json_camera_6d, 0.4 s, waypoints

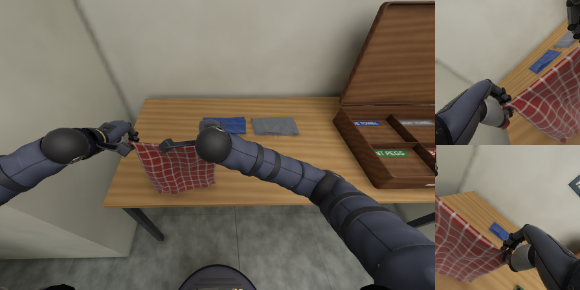R -33 -3 579, 0 46 89, -8 -89 46, 0, tips 16 42 123, 24 54 125, 6 54 124, -10 43 56, -22 42 51. L -276 0 577, -1 46 89, -13 88 -45, 0, tips 16 -42 122, 23 -55 124, 6 -53 123, -10 -43 56, -22 -41 51. Base. Head 0 50. Camera 742, 0 -64 -77
{"right": {"position": [-0.033, -0.003, 0.579], "rotation": [-0.997, 0.069, -0.038, -0.078, -0.887, 0.456], "gripper": 0.000, "thumb": [0.016, 0.042, 0.123], "index": [0.024, 0.054, 0.125], "middle": [0.006, 0.054, 0.124], "ring": [-0.010, 0.043, 0.056], "little": [-0.022, 0.042, 0.051]}, "left": {"position": [-0.276, 0.000, 0.577], "rotation": [0.992, 0.117, -0.053, -0.128, 0.883, -0.452], "gripper": 0.000, "thumb": [0.016, -0.042, 0.122], "index": [0.023, -0.055, 0.124], "middle": [0.006, -0.053, 0.123], "ring": [-0.010, -0.043, 0.056], "little": [-0.022, -0.041, 0.051]}, "base": [0.000, 0.000, 0.000], "head": [0.000, 0.872]}

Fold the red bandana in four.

{"right": {"position": [-0.038, 0.006, 0.616], "rotation": [-0.997, 0.069, -0.039, -0.080, -0.887, 0.454], "gripper": 0.000, "thumb": [0.017, 0.049, 0.120], "index": [0.023, 0.049, 0.123], "middle": [0.006, 0.051, 0.123], "ring": [-0.010, 0.043, 0.056], "little": [-0.021, 0.041, 0.051]}, "left": {"position": [-0.282, 0.009, 0.612], "rotation": [0.992, 0.116, -0.052, -0.127, 0.883, -0.452], "gripper": 0.000, "thumb": [0.016, -0.048, 0.120], "index": [0.022, -0.050, 0.123], "middle": [0.006, -0.052, 0.123], "ring": [-0.010, -0.042, 0.057], "little": [-0.022, -0.041, 0.051]}, "base": [0.000, 0.000, 0.000], "head": [0.000, 0.875]}
